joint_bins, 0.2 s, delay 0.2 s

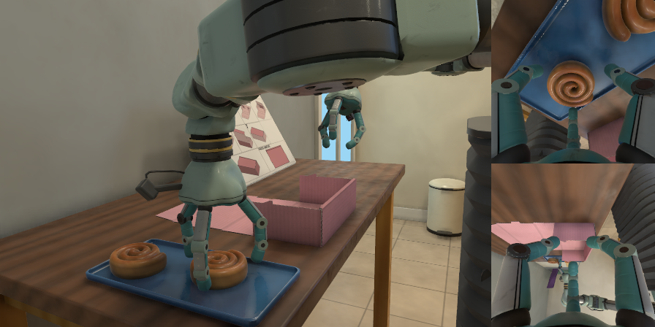R joints 92 56 -91 99 -87 82 44, 499 -208 941, 0 54 -84, -87 41 27, 49, tips 0 -32 147, 28 16 147, -28 16 147. L joints 88 48 -98 93 -121 97 3, 524 291 830, 0 0 -100, 97 -23 0, 103, tips 0 61 146, 51 -30 147, -51 -29 147. Torso joints 304. Base. Camera 224 719 1067, 49 -85 -18, -87 -49 -4

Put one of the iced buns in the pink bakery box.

128 128 128 128 128 128 128 88 128 128 128 128 128 128 128 128 128 128 128 128 128 128 128 128 194 128 128 128 128 128 128 128 128 128 128 128 128 128
